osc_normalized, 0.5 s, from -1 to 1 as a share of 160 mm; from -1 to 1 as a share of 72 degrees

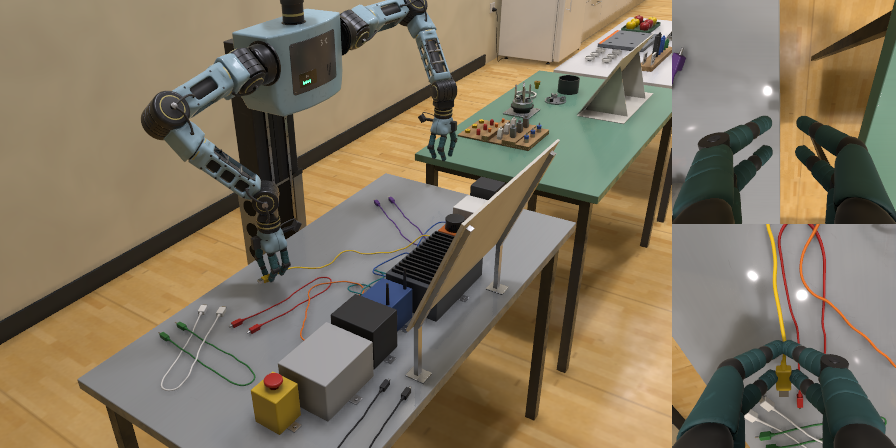R 260 -392 82, 0 -1 -100, 96 -29 0, 0, tips 18 -6 130, 19 4 131, -19 13 130, -19 -14 130. L 298 418 121, 0 0 -100, 0 100 0, 24, tips 19 20 131, 19 -20 131, -19 -21 131, -19 21 131. Base. Camera 1325 -1434 1051, -55 68 -49, 79 61 -6

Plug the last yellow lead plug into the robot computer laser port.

[0.386, 0.718, 0.167, -0.001, 0.000, 0.603, 1.00, 0.000, 0.000, 0.000, 0.000, 0.000, 0.000, 0.000, 0.000, 0.000, 0.000, 0.000, 0.000, -0.002, 0.002, 0.000, 0.000, 0.000, 0.000, 0.56, 0.000, 0.000, 0.000, 0.000, 0.000, 0.000, 0.000, 0.000, 0.000, 0.000, 0.000, 0.000, 0.000, 0.000, 0.000]
